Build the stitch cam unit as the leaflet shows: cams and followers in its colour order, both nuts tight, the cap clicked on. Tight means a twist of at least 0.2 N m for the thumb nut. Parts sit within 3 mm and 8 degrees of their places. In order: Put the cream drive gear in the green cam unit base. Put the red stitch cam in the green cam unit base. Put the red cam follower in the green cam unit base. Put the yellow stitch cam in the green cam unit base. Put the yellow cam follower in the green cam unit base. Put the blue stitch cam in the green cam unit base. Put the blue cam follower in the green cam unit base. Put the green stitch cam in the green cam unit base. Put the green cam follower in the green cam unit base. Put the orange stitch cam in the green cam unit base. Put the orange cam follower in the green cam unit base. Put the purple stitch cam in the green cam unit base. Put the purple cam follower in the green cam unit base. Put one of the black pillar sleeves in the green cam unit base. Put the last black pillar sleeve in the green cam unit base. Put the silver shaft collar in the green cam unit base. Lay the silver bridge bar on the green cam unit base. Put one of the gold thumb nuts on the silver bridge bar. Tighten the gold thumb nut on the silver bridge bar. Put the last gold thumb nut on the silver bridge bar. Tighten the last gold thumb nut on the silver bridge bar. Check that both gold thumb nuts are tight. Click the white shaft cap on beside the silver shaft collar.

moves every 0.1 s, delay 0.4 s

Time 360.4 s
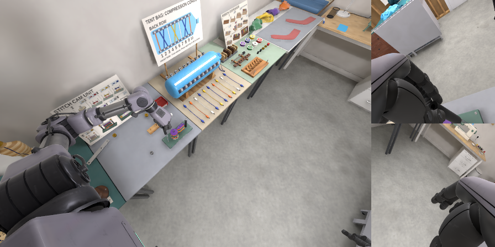C562 R630645213500600500570500571096t515488623i526605624m505606625r484606622l460602603e574612124 L472672336499600500414500551007t515467624i521444625m505444625r488457556l472460551e389615302 E545562

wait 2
L500502500
L500503500
L500504500
L500503500
L500504500t500490497m500507497
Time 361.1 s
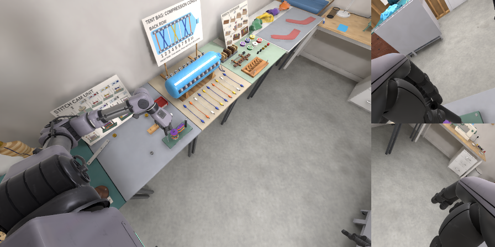C562 R630645213500600501570500571096t515488623i526605624m505606625r484606622l460602603e574612124 L472673335500600500414500551007t515467624i521444625m505444625r488457556l472460551e389615302 E545562

L500504500
L500504500
L500504500
L501504500
L501503500
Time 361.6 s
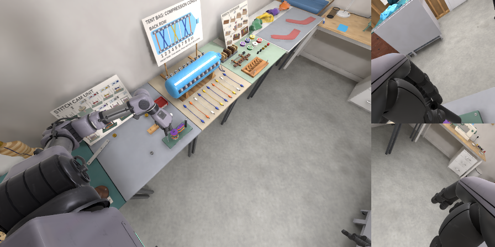C562 R630645213500600501570500571096t515488623i526605624m505606625r484606622l460602603e574612124 L472674335500600500414500551007t515467624i521444625m505444625r488457556l472460551e390617301 E545562

hold
hold
hold
L499506500
L499511500
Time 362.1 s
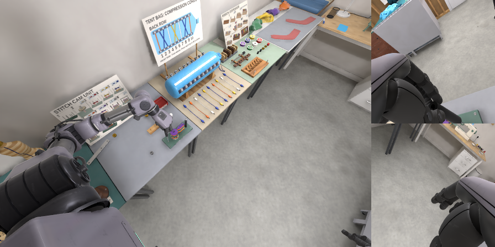C562 R630645213500600501570500571096t515488623i526605624m505606625r484606622l460602603e574612124 L473676335500600500414500551007t515467624i521444625m505444625r488457556l472460551e391620299 E545562

L499514500
L499515501
L499521500
L500523499
L500521500
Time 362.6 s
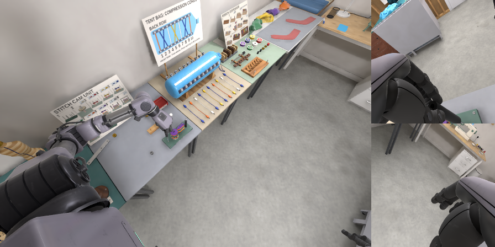C562 R630645213500600501570500571096t515488623i526605624m505606625r484606622l460602603e574612124 L473679336500600500414500551007t515467624i521444625m505445625r488457556l472460551e393622298 E545562

L499522499
L500521499
L499521499
L499522499
L499521500t501490497i500504498m500505497
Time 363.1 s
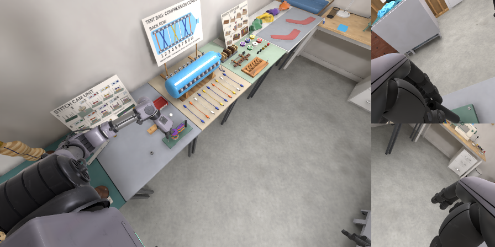C562 R630645213500600500570500571096t515488623i526605624m505606625r484606622l460602603e574612124 L472689335500600499414500551007t515467624i521444625m505445625r488457556l472460551e397629294 E545562

L499517500t502489497i500505498m500506497
L500511500
L500506500
L500505500t501492498i500504499m500505498
hold
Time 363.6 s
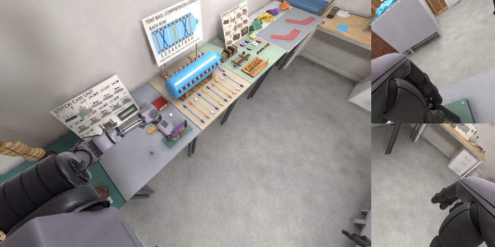C562 R630645213500600501570500571096t515488623i526605624m505606625r484606622l460602603e574612124 L472700335500600499414500551007t514467624i521444625m505445625r488457556l472460551e403635289 E545562

hold
hold
L499502500
L499503500
hold
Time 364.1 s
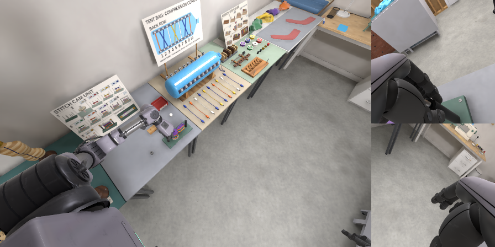C562 R630645213500600501570500571096t515488623i526605624m505606625r484606622l460602603e574612124 L472703335500600500414500551007t515467624i521443625m505445625r488457556l472460551e406637288 E545562

Lt501493498
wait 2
Lt500497499i500502499m500502499
Lt499500500i500500501m500501500
Lt500501500i500499500m500499500
hold
Lt501501500i500499500m500499500
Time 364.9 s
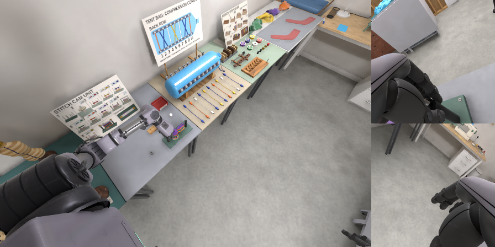C562 R630645213500600501570500571096t515488623i526605624m505606625r484606622l460602603e574612124 L472703335500600500414500551007t515467624i521443625m505445625r488457556l472460551e406637288 E545562

L500500500i500498500m500499500
Lt500504500i501494500m500495500
Lt500507500i501490499m500488499r500502505l500501504
Lt500507500r500503506
Lt500503500m500494500r500503507l500501505
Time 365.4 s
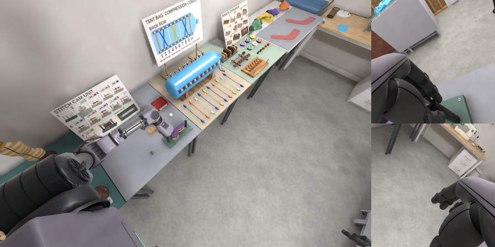C562 R630645213500600501570500571096t515488623i526605624m505606625r484606622l460602603e574612124 L472703335500600500414500551011t515468624i521442626m505443625r488457556l472460551e406637288 E545562

Lr500501505l500501504
Lr500500504l500501504
hold
hold
hold
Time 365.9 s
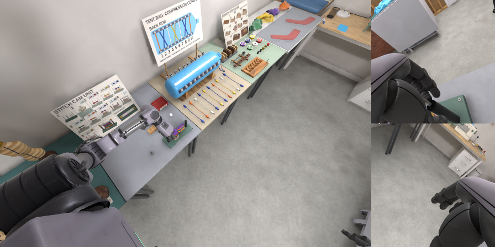C562 R630645213500600501570500571096t515488623i526605624m505606625r484606622l460602603e574612124 L472704335500600500414500551029t515475625i522431625m505431625r489460563l473461556e406637288 E545562

hold
L500491500
L501481499
L500469500
L498464499t500501500i500499500m500499500
L488470493
L477483484t500502500i500499500m500498500
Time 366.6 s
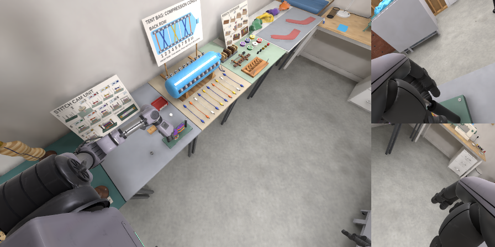C562 R630645213500600501570500571096t515488623i526605624m505606625r484606622l460602603e574612124 L472701335500600500414500551029t515475625i522431625m505431625r489460566l473462559e404636289 E545562

L470493479t500502500i500498500m500498500
L469498480
L471504481500500500500t500502500i500498500m500498500
L472510480
L474519479t500502500i500499500
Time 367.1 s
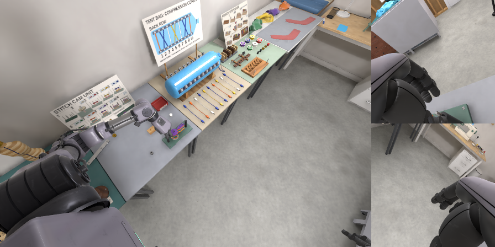C562 R630646213500600501570500571096t515488623i526605624m505606625r484606622l460602603e574612124 L466688331499600500414499551031t515476625i523430625m505430625r489460566l473462559e386619294 E545562

L475526480i500499500m500499500
L478531482
L479534485
L488536491
L495537496
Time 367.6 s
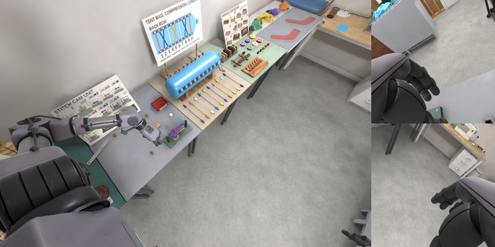C562 R630646213500600501570500571096t515488623i526605624m505606625r484606622l460602603e574612124 L452693321499600500414499551036t515479625i523428625m505428625r489460566l473462559e375604294 E545562

L500531499
L500523500
L500513501
L500505500
hold
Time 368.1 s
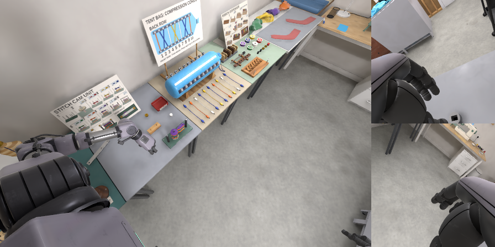C562 R630645213500600501570500571096t515488623i526605624m505606625r484606622l460602603e574612124 L445709316500600500414500551037t515479625i523427625m505427625r489460566l473462559e378617282 E545562

hold
L500502500
L500505500
L500509500
L500512500
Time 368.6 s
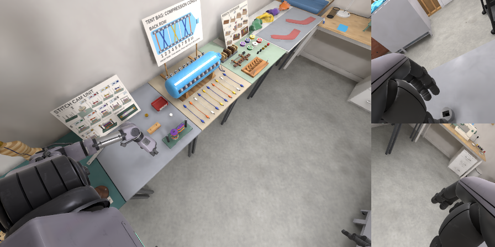C562 R630645213500600501570500571096t515488623i526605624m505606625r484606622l460602603e574612124 L445716315499600500414499551037t515479625i523427625m505427625r489460566l473462559e382624278 E545562

L500513500
L500513500
L500511500
L500509500
L500505500
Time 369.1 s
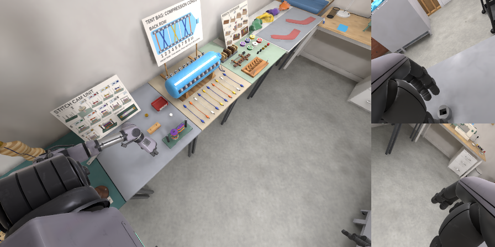C562 R630645213500600501570500571096t515488623i526605624m505606625r484606622l460602603e574612124 L445720316499600500414499551037t515479625i523427625m505427625r489460566l473462559e385628276 E545562

hold
hold
hold
Lt500497500i500501500m500502500
Lt500494500i500504500m500505500
